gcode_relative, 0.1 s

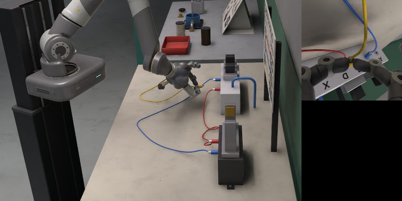R 448 395 77, 25 72 -64, -60 64 48, 6, tips 0 -17 159, 30 95 176, 0 12 161, -30 96 176. Base. Camera 1384 -1234 962, -53 72 -45, 83 55 -8

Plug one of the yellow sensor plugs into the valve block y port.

G91 G1 X15.1 Y-18.2 Z-0.7 A1.5 B1.8 C-3.0 S0.0
